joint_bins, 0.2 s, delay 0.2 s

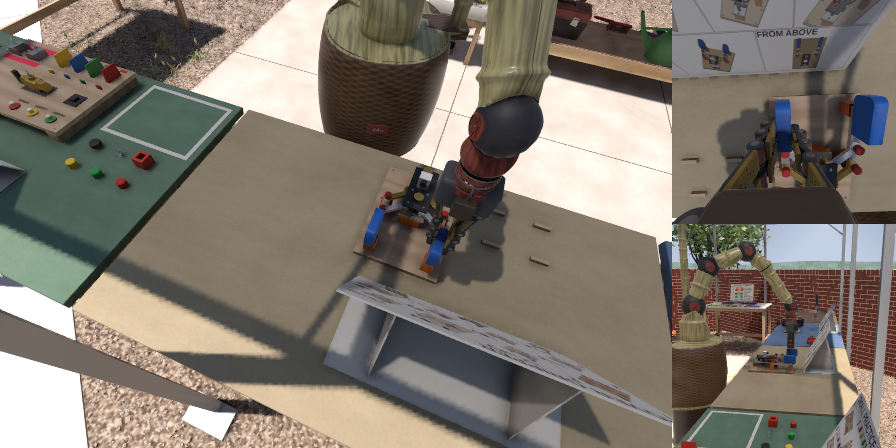R joints -11 23 33 88 0 35 30, 600 113 948, 1 0 -100, -32 -95 0, 19. Torso joints 315. Base. Camera 950 -89 1501, -55 -1 -83, -7 100 4

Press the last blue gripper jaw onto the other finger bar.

128 131 129 127 128 125 128 17 128 128 128 128
